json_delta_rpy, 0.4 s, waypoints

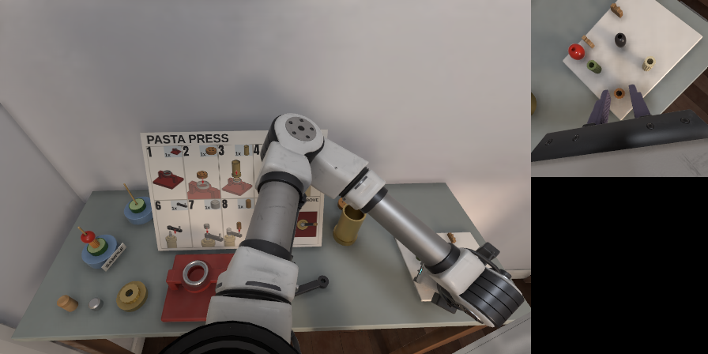R 325 -465 851, 30 -41 -86, -80 -60 0, 34. Base. Camera 245 -28 1437, 64 -24 -73, -35 -94 0

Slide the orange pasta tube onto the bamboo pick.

{"arm": {"position": {"x": -0.2, "y": 0.0, "z": 0.9}, "rotation": {"roll": 0.4, "pitch": -0.1, "yaw": 0.0}, "grip": 0.25}, "base": {"forward": -0.9, "left": -0.3, "turn_left": 0.0}}
